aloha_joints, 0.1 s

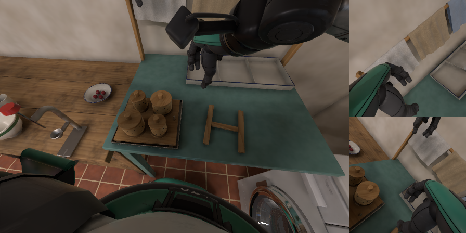R joints 92 35 -70 131 60 -86 62, 385 28 222, 13 6 -99, 85 51 14, 48, tips 15 15 125, 24 78 125, 6 78 125, -10 41 66, -21 39 60. L joints 97 60 -60 105 75 -78 37, 545 219 335, 18 -14 -97, -97 13 -20, 48, tips 15 -16 125, 24 -78 125, 6 -78 125, -10 -40 66, -22 -39 60. Torso joints 280. Base. Head 14 52. Camera 110 19 432, 53 15 -83, 25 -97 -2
[1.691, 1.056, -1.039, 1.836, 1.314, -1.357, 0.652, 0.50, 0.015, -0.016, 0.125, 0.024, -0.078, 0.125, 0.006, -0.078, 0.125, -0.010, -0.040, 0.066, -0.022, -0.039, 0.060, 1.609, 0.610, -1.216, 2.293, 1.044, -1.497, 1.087, 0.50, 0.015, 0.015, 0.125, 0.024, 0.078, 0.125, 0.006, 0.078, 0.125, -0.010, 0.041, 0.066, -0.021, 0.039, 0.060, 0.280, 0.000, 0.000, 0.000, 0.250, 0.900]

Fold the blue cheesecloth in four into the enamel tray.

[1.762, 1.016, -1.060, 1.822, 1.316, -1.339, 0.694, 0.50, 0.015, -0.015, 0.125, 0.024, -0.078, 0.125, 0.007, -0.079, 0.125, -0.010, -0.040, 0.066, -0.022, -0.039, 0.059, 1.631, 0.696, -1.159, 2.281, 1.060, -1.510, 1.074, 0.50, 0.015, 0.015, 0.125, 0.024, 0.078, 0.125, 0.006, 0.078, 0.125, -0.010, 0.041, 0.066, -0.021, 0.039, 0.060, 0.278, 0.000, 0.000, 0.000, 0.249, 0.900]
